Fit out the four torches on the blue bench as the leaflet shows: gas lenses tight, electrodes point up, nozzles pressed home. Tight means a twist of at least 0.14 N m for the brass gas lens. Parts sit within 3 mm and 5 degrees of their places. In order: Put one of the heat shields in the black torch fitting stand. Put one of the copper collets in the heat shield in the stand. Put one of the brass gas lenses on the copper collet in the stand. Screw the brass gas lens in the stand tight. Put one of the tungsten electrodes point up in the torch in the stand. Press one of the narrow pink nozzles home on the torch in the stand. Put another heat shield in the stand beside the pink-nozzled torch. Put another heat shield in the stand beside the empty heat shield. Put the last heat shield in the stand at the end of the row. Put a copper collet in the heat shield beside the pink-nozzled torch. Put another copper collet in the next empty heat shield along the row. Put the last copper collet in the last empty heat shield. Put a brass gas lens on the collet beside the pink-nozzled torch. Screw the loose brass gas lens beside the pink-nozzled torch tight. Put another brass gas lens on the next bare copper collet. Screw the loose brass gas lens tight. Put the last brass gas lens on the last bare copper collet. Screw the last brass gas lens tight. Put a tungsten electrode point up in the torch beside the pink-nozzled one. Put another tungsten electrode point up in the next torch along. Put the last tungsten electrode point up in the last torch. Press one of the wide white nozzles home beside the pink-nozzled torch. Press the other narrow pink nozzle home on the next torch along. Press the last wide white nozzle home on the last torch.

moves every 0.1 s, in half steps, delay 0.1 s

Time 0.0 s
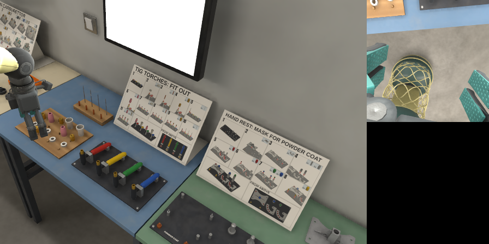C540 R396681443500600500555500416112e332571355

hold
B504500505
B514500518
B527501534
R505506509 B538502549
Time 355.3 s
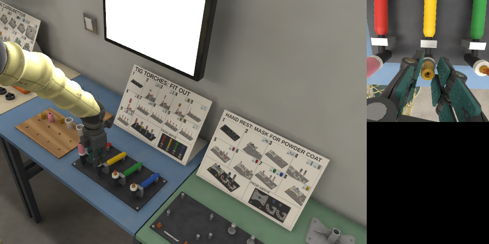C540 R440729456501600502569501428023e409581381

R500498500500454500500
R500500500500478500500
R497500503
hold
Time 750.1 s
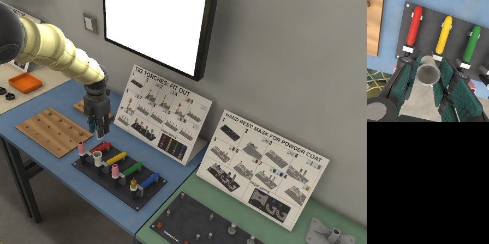C540 R442706470499600500581501442029e419570382

R563496431
R564496432e518514435
R564496432
R563498431
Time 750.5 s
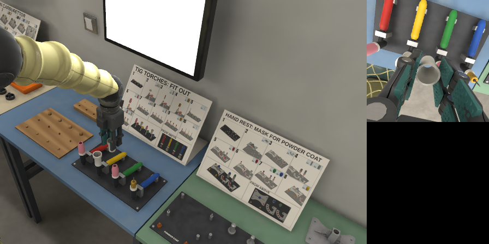C540 R456705454499600500581501442029e423573367

R560498434e510516443
R556496440
R550498446
R542502454
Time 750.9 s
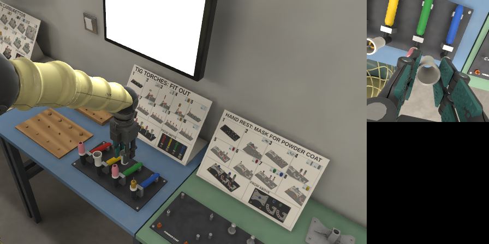C540 R470704440499600500582501442029e426577353

R532508462
R525514469
R517514478
R510512488
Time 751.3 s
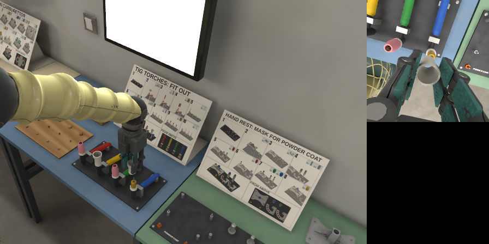C540 R476707432499600500582500442029e427579347

R503506492
R501502497
hold
hold
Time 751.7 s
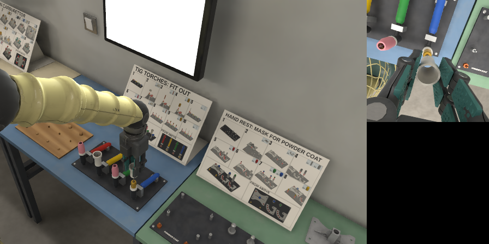C540 R478708430500600500581500442029e428580347

R498498501
hold
hold
R496498501
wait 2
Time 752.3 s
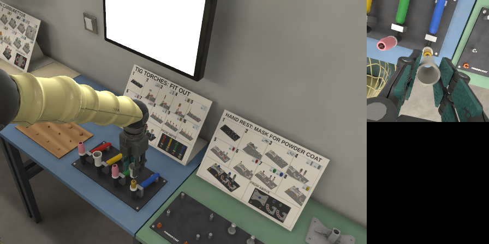C540 R477708430500600500581500442029e427580347

hold
R498500501
R498504501
R498508501
R498510501
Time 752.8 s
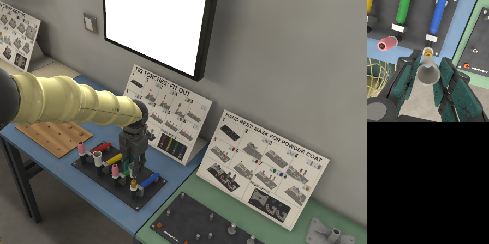C540 R477709430500600500581500442029e428580347

R498510501
R499508498
R499508498
R498508501
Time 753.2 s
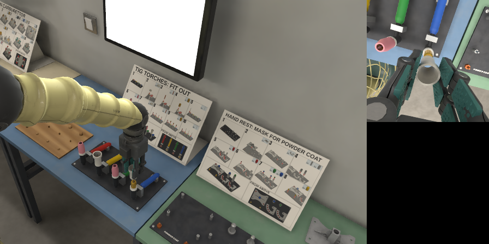C540 R477711430500600500581500442029e428580348

R498508501
R498508501
R498510501
R500510500
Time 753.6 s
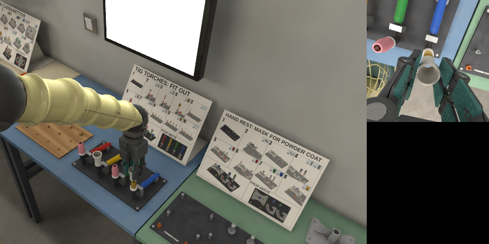C540 R477713430500600500581500442029e429581349

R500508500
R498508501
R498508501
R498506501
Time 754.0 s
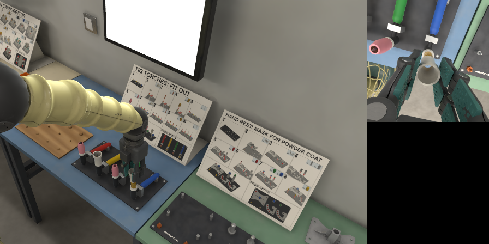C540 R477715430500600500581500442029e430581350

R498504501
R498504501
R500504500
R500504500
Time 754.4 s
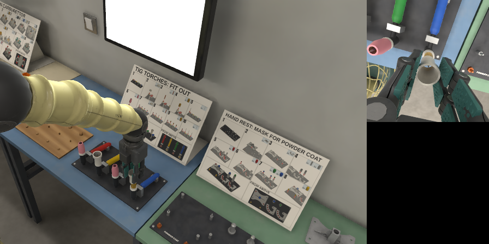C540 R477717430500600500581500442029e431582351

R498502501
R498502501
R498504501
R498504501
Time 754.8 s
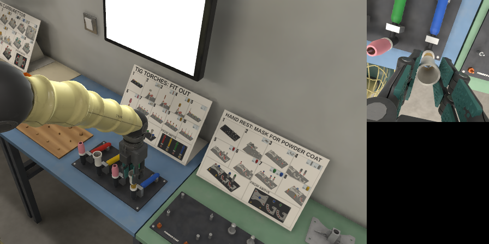C540 R477718430500600500581500442029e431582351

R498506501
R497506499
R497506499
R498504501
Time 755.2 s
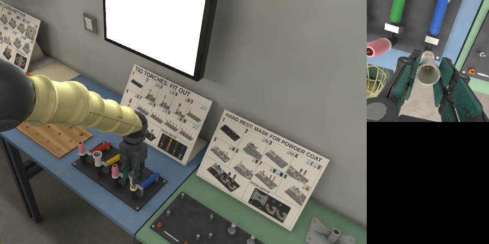C540 R477719430500600500581500442029e431582352

R498506501
R498506501
R498506501
R498504501
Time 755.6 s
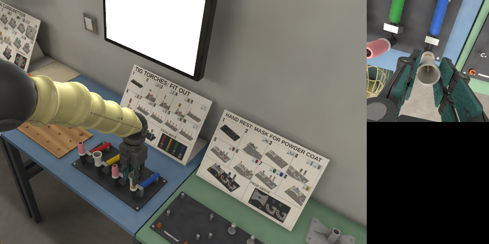C540 R477720430500600500581500442029e432582353

R498504501
R498504501
R498504501
R498504501
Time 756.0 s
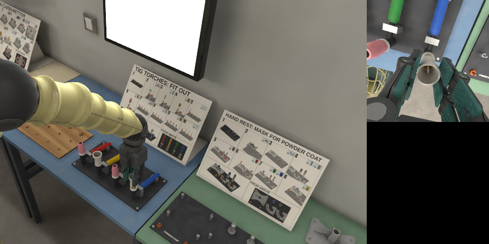C540 R477721430500600499581500442029e432583354

hold
hold
R498500501
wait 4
R498502501
hold
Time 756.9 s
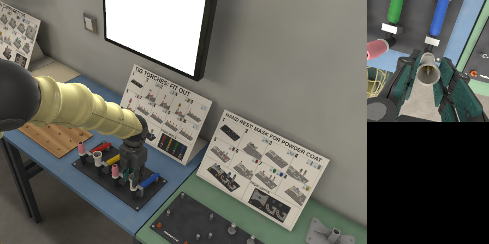C540 R477722430500600500581500442029e433583354

R498504501
hold
R497504499
hold
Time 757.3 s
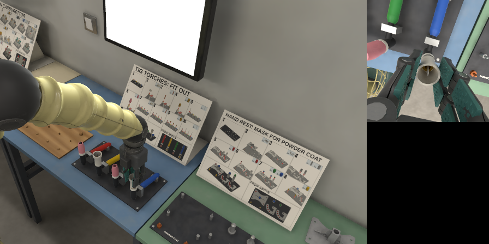C540 R477723430500600500581500442029e433583354

R497504499
R498506501
hold
R498508501
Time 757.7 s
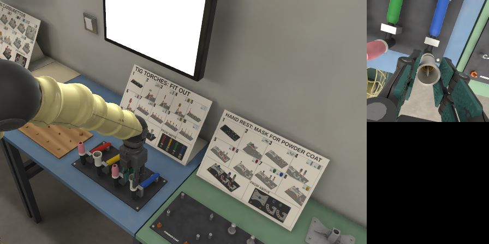C540 R477723430500600500581500442029e433583354

hold
R497508499
R497510499
R497510499
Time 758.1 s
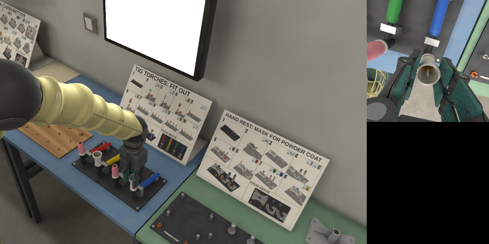C540 R477723430500600500581500442029e433583355

R497510499
Re509508495
R497508499
R497510499
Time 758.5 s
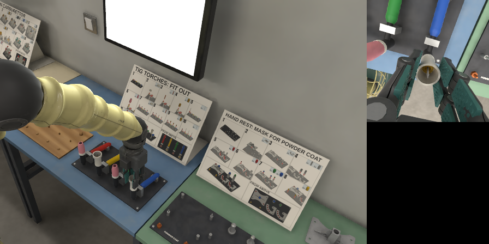C540 R477724430500600500581500442029e434584355

R497512499
hold
R497514499
R497516499
R497518499
hold
R497520499
R497522499
R500500500500500500500
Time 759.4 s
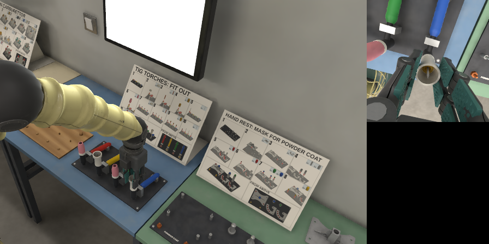C540 R477724430500600499581499442029e434584355

hold
hold
hold
R498500501500500500500
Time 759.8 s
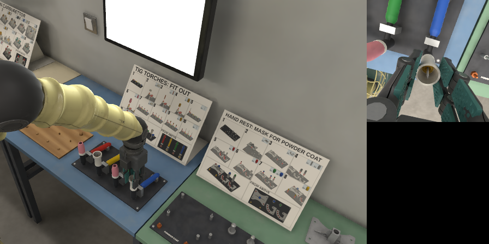C540 R477724430500600500581500442029e434584355

hold
hold
R497498499
hold
R497496499501500502500
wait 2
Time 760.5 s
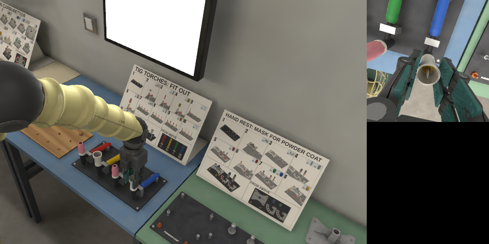C540 R477724430500600500582500442029e434584354

hold
hold
R498498501500500500500
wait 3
R498498501500500500517
hold
hold
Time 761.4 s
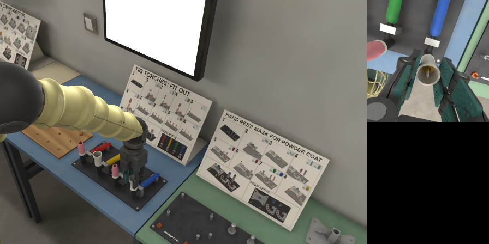C540 R477724430500600500582500442032e434584354

hold
hold
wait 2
R497486499
R497472499
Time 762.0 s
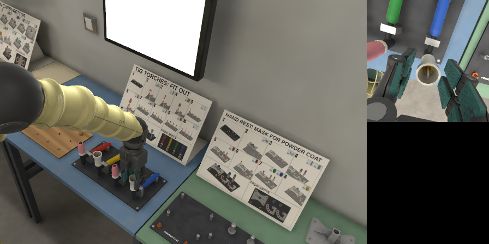C540 R477724430500600500582500442046e434584354

R497456499
R498444501
R494434502e472482477
R491430505e454462503
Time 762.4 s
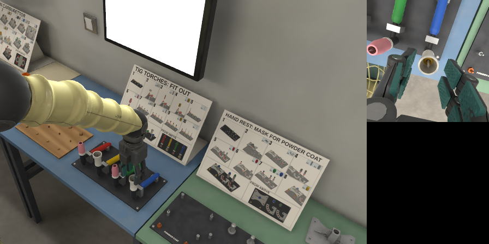C540 R477715430500600500582500442046e430581350

R477438513498500501511e430436551
R451448528e414426578
R433456539500500500519e411432579
R428462541500500500500e417444573
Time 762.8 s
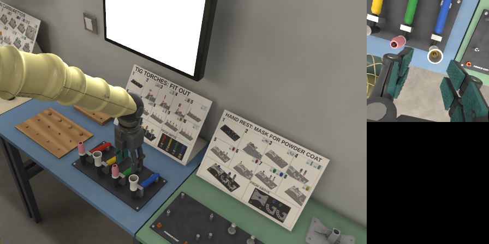C540 R472702433500600500581500442058e415568358

R434472534500500500506e423456566
R447480529e429466560
R454482526501500502504e437474552
R457482523e444478545
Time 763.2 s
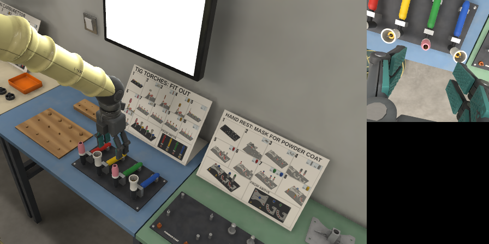C540 R458695441500600500581500442073e397558373

R467486515e455484534
R478492511500500500503e467490526
R488496507
R493498505e492498507
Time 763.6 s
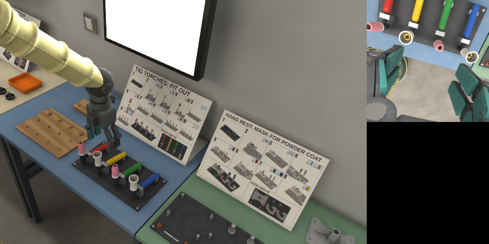C540 R450692444500600500581500442080e386554382

R498498501
hold
hold
hold
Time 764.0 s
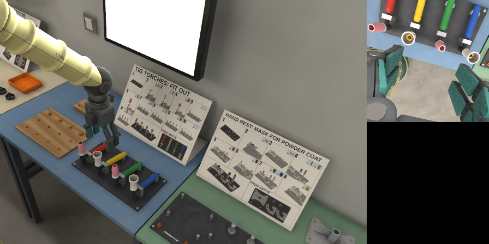C540 R450692445500600500581500442080e385554383

hold
R501500502
hold
hold
hold
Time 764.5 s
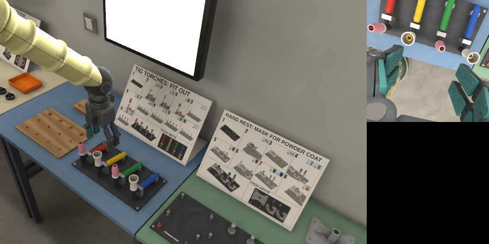C540 R450692445500600500581500442080e386554383

hold
hold
hold
hold
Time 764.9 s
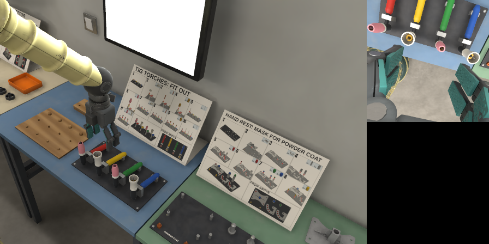C540 R450692445500600500581500442080e386554383

hold
hold
hold
hold
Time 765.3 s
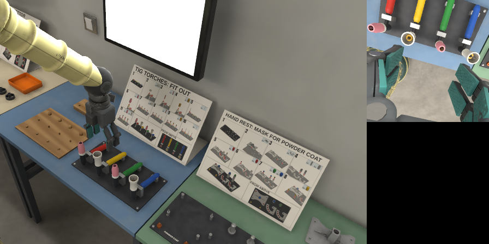C540 R450692445500600500581500442080e386554383

done
